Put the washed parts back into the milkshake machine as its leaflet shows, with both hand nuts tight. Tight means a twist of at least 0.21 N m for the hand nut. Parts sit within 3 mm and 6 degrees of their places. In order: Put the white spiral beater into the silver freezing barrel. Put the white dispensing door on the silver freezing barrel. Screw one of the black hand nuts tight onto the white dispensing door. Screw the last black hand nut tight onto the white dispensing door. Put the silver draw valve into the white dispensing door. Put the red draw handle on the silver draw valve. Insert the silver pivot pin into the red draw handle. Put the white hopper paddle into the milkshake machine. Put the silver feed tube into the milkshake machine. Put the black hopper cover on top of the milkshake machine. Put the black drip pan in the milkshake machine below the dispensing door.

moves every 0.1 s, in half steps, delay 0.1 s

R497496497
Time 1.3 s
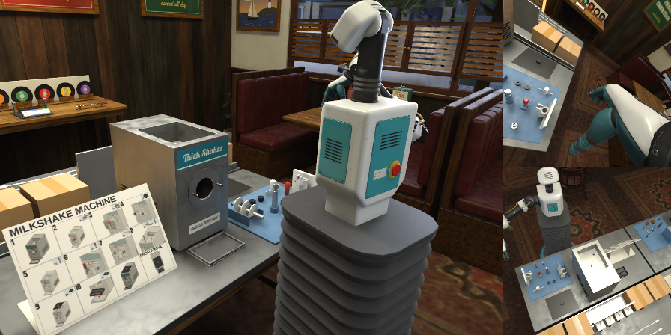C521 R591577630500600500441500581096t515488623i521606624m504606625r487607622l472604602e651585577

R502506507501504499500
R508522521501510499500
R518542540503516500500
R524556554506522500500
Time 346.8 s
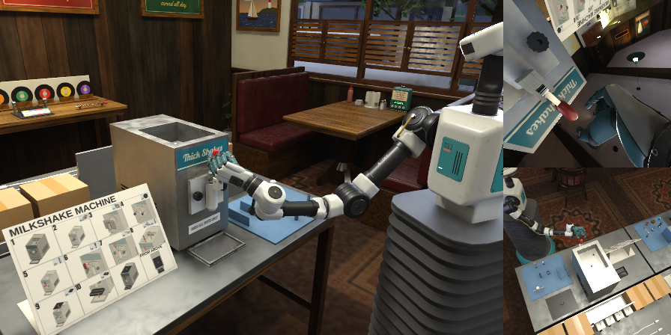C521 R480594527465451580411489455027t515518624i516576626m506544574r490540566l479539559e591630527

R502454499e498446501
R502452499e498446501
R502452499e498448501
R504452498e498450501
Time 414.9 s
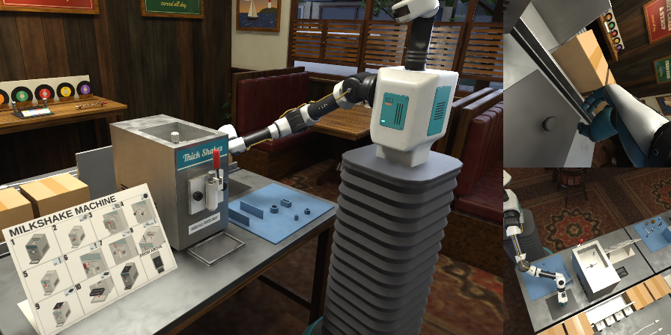C521 R467659661517595528423495564026t515526624i523568625m506568625r490540566l479539560e558594635

R507536480478506510500
R506520487485504507500
hold
hold
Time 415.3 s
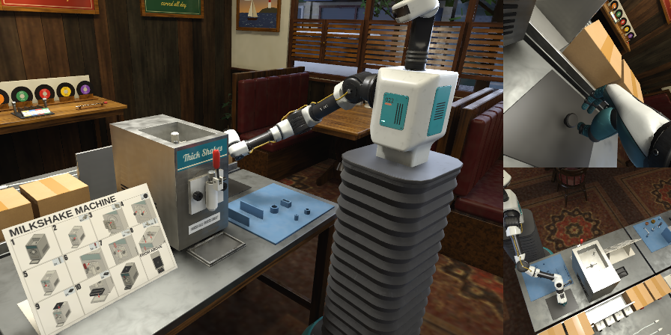C521 R468666657512598513426500567026t515526624i523568625m506568625r490540566l479539560e559595636

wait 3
R502496498
R502500500t500493500i500507500m500507500
R503516504t500484500i500516500m500516500
R503534507
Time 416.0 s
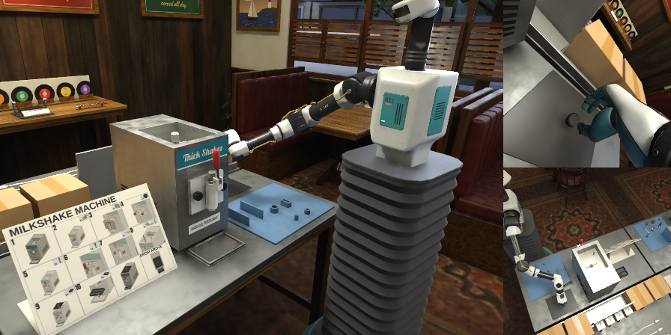C521 R468667657512598513425500567034t515523624i523572625m506572625r490540566l479539560e559596635

R505546505498502500500i500508500
R507546503
R509540502
R509532502
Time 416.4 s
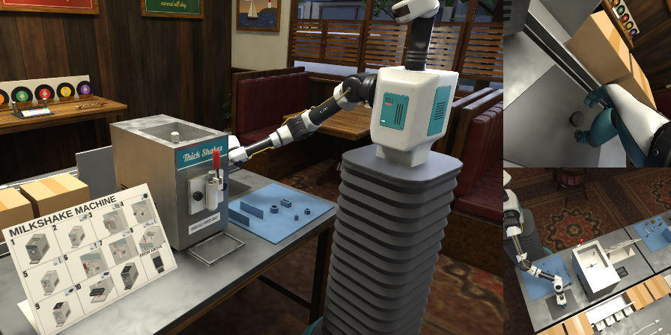C521 R468676658512599512426501567057t515511624i523583625m506583625r490540566l479539560e558602628

R506518501
hold
hold
hold
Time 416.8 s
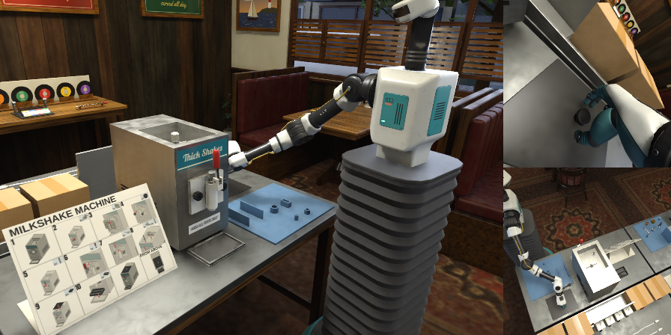C521 R469680659512599512426501567058t515510624i523583625m506583625r490540566l479539560e558603625

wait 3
R502494498
hold
hold
R502498500
R500500498
R502500498
hold
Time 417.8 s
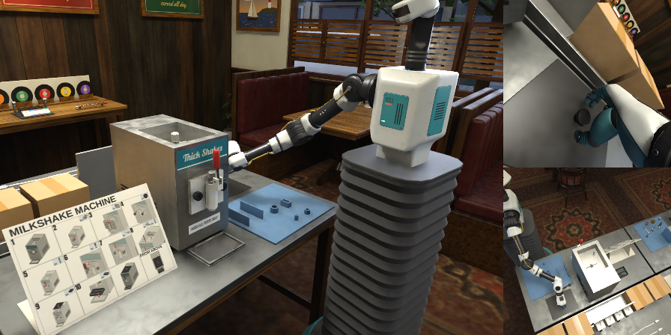C521 R468680659512599512426501567058t515510624i523583625m506583625r490540566l479539560e557604624

hold
hold
Rt500506500i500495500m500495500
hold
Ri500495500m500495500
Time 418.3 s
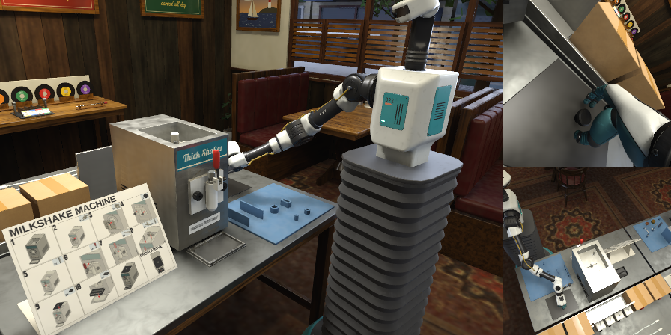C521 R468680659512599512426501567052t515513624i523581625m506581625r490540566l479539560e557604624

Rt500504500i500495500m500495500
Rt500504500i500495500m500495500
Ri500496500m500495500
Rt500504500i500496500m500496500
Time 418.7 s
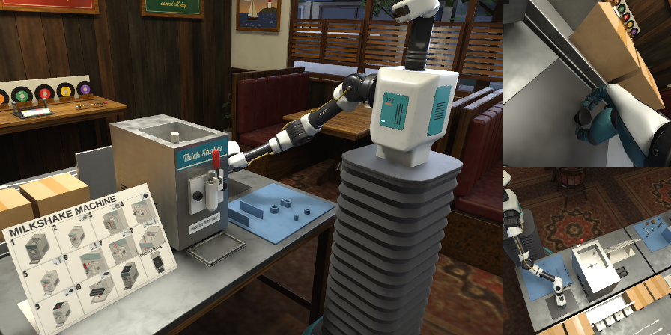C521 R468680659512599512426501567041t515519624i523574625m506575625r490540566l479539560e557604624

Ri500496500m500496500
Rt500504500i500496500m500496500
Rt499500500i500496500m500496500
Rt500499500i500496500m500496500
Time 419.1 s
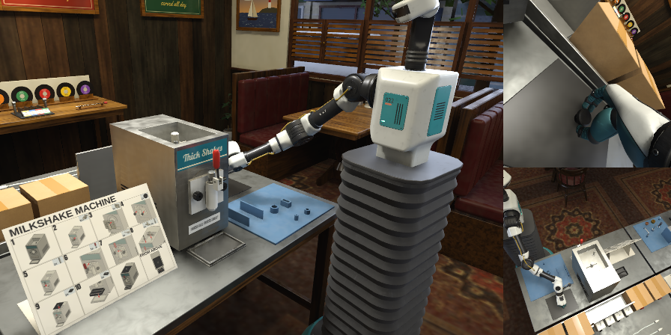C521 R468680659512599512426501567033t515521624i523569625m506569625r490540566l479539560e557604624

Ri500496500m500495500
Rt501513498i499495499m500495498r500500499l500500499
Rt502527493i499490497m500491496r500500497l500500497
Rt503537487i498486495m500487494l501500497
Ri498485495m500486494r500500497
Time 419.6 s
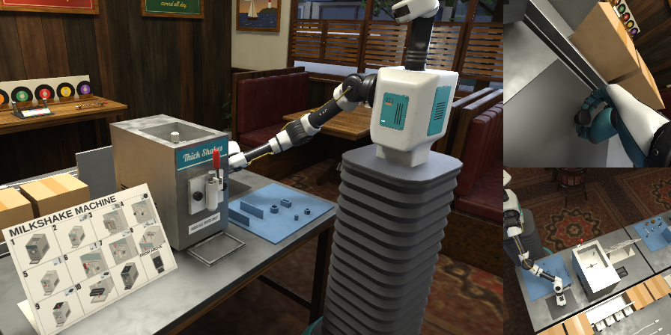C521 R468680659512599512426501567029t516523624i524567625m506567625r490540564l479539558e557604624

Rt503535487i498483494m499483493r500500497l501501498
Ri498482494l500500498
Rr500500497l500500498
Rr500500497l500500498
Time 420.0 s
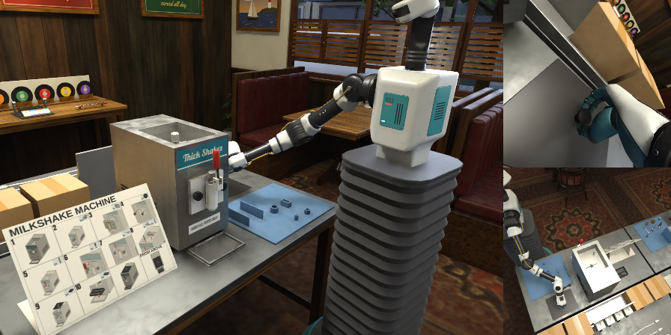C521 R468680659512599512426501567027t516524624i524567625m505567625r490540561l479540555e557604624

R502482498
R500460498r500501497l500501498
R497438496503500493500
R498428490503500483500
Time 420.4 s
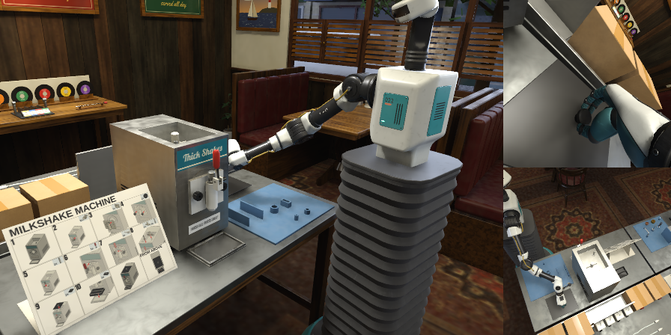C521 R468675659513598513426501567027t516524624i524567625m505567625r490541557l479541552e558601629

R497418482501500473500t502534487r499501499l500501499
R492404477500500469500
R486392478498496470500
R482390479499494474500r500502499l500500499
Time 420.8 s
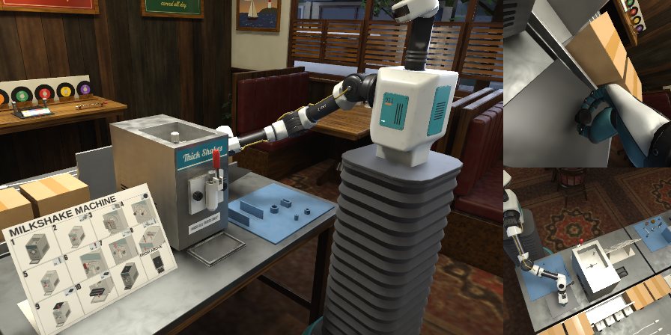C521 R467659656530594514427514567027t515524624i524567625m505567625r490542556l478542552e551594629

R479390484498492478500
R479392486499490484500
R479390488500490488500
R482390493503490493500
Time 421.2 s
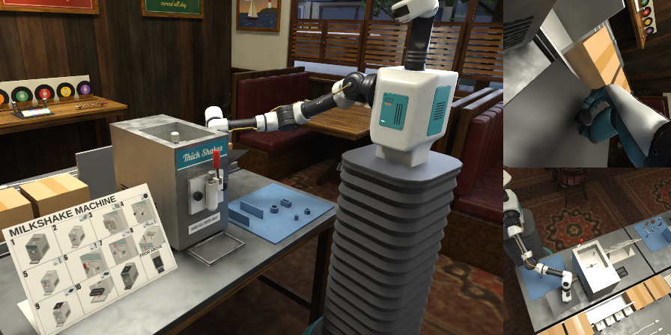C521 R462638653541590516425523562027t515524624i524567625m505567625r490543556l478542551e543588625

R482390499504490497500
R480392504504488501500
R481392506505488503500
R483396509507490505500
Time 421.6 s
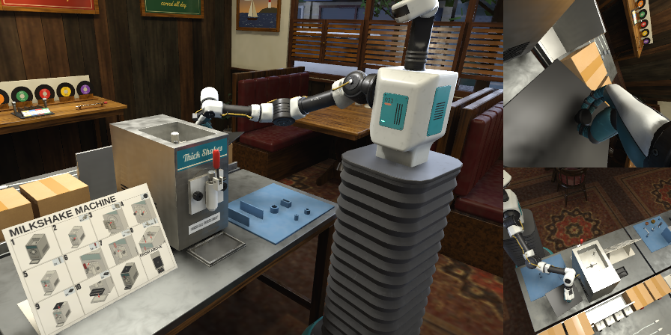C521 R458618654539589521421522557027t515524624i524567625m505567625r490543556l478542551e539581624

R486398511510490508500
R486398511510490510500
R486396511508488513500
R484394513509488515500
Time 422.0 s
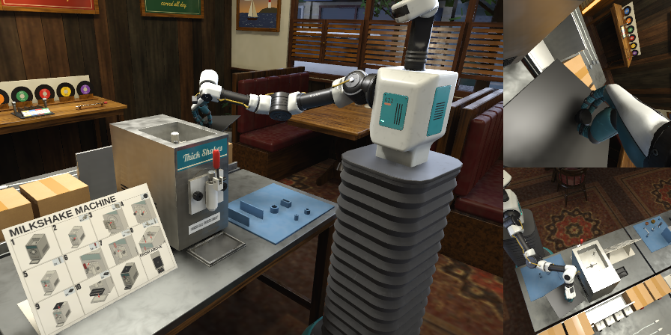C521 R453599657532590529416513552027t515524624i524567625m505567625r490543556l478542551e536575624

R480392512511486516500
R475392509512484518500
R473396495512480518500
R472402483510476519500
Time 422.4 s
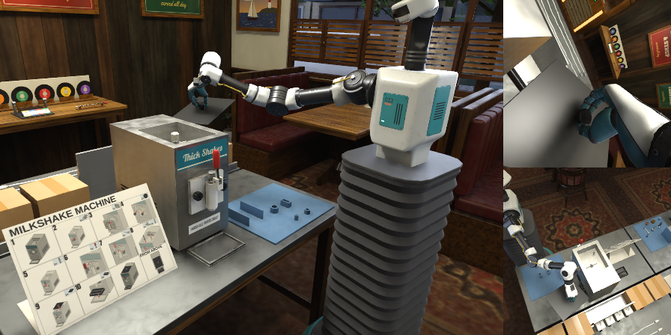C521 R447579659518591538410500544027t515524624i524567625m505567625r490543556l478542551e533569622

R469416463507472515500
R467432445502468512500
R466452427500464508500
R470470418497462505500
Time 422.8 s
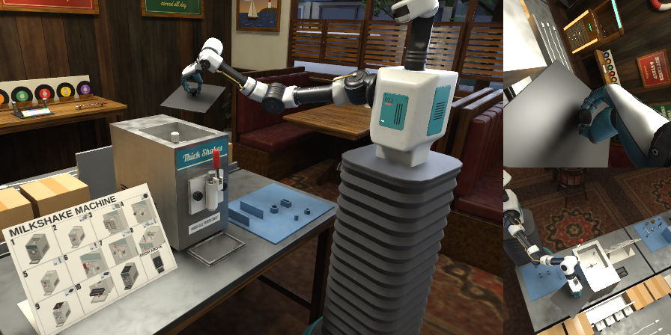C521 R440566650502591541403491524027t515524624i524567625m505567625r490543556l478542551e529567616

R476484413494464501500
R481492410494464499500
R485496407493464497500
R487498407493464495500
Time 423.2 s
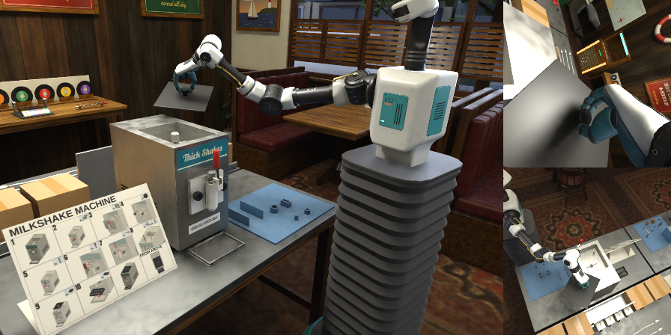C521 R435564632493592538400492500027t515524624i524567625m505567625r490543556l478542551e526568610

R489500406491464494500
R493504408491466494500
R497504407491466494500
R501504408493464493500
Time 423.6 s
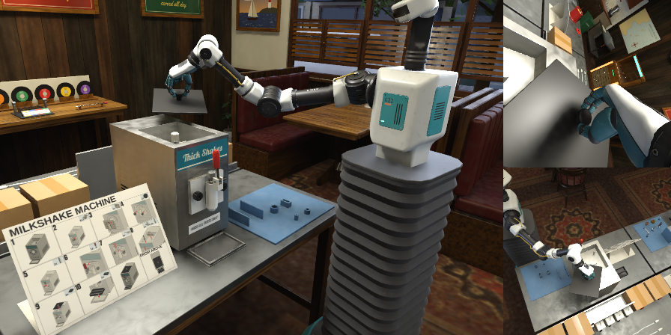C521 R432566614489595530403496477027t515524624i524566625m505567625r490543556l478542551e524568602

R505502407493464493500
R505506407493464493500
R507508409493466493500
R512508410493464493500
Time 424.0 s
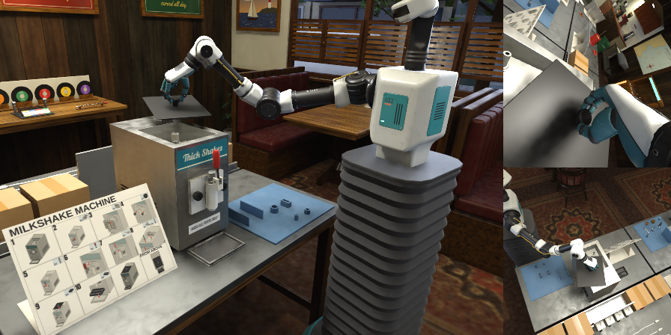C521 R432568596487597523411499454027t515524624i524566625m505567625r490543556l478542551e523569596

R516504414493464493500
R521500417493464493500
R523500418493466495500
R524504422493468495500
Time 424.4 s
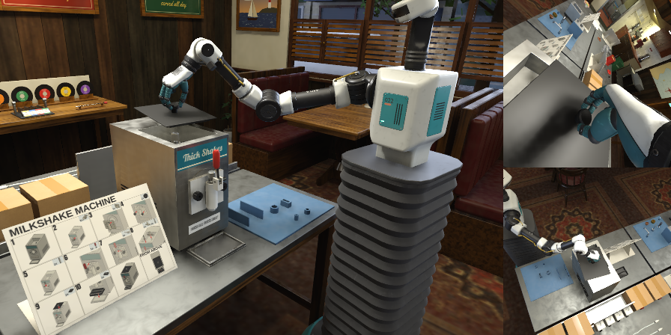C521 R435570579487598515425500434027t514524624i524566625m505567625r490543556l478542551e522569590

R521516437495474497500t504534488i496482494m501483493
R514530465497486496500
R510530488
hold
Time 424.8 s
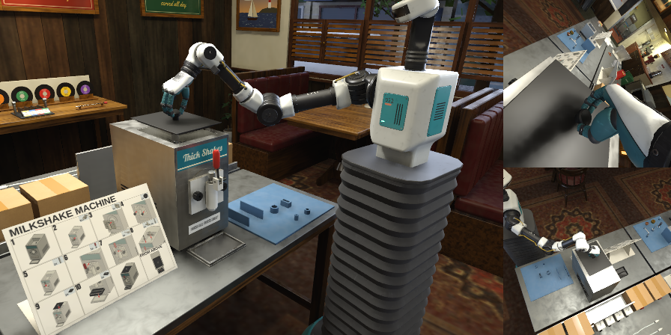C521 R438575570488598512433501426028t515524624i523567625m506567625r490543556l478542551e523573589

hold
hold
R506494499
hold
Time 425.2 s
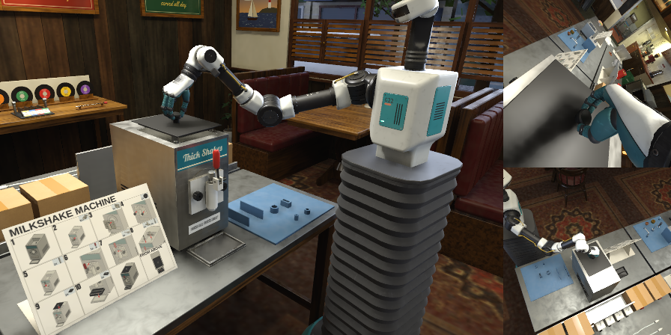C521 R438576571488599512433500426028t515524624i523567625m506567625r490543556l478542551e523573590

hold
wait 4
R506494501
hold
hold
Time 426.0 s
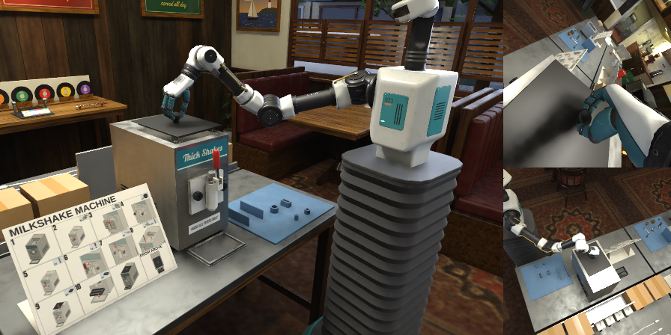C521 R438576571488599512433500426028t515524624i523567625m506567625r490543556l478542551e523574590

hold
R503502495504504499500
R502510491507508497500
R502514491506508497500
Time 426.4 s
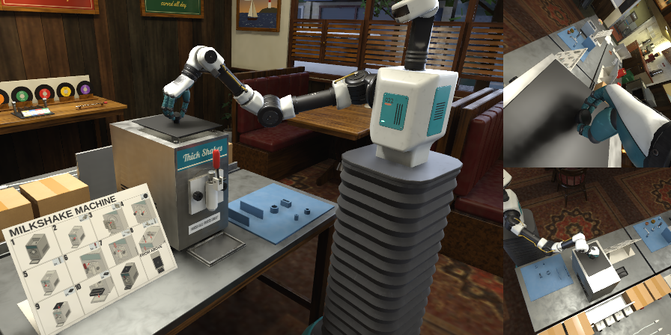C521 R438577570489598514431503428028t515524624i523567625m506567625r490543556l478542551e523574588

R503512495
R506508499
R506502499
R505496495
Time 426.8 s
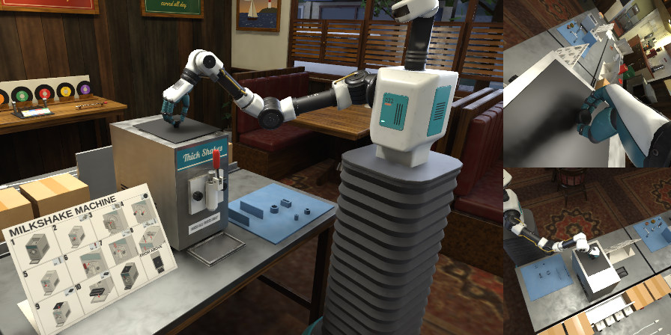C521 R438580570490598515430504429028t515524624i523567625m506567625r490543556l478542551e524576588

R506496487
R505496481
R505498481
R502498489498500500500t505535487i498482494
